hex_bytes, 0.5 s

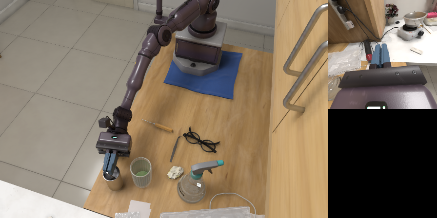R -143 667 276, -12 5 -99, -99 0 12, 2. Camera 845, 2 81 59, 100 -2 0

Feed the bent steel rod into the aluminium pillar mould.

6BE8057CE800800800FEA
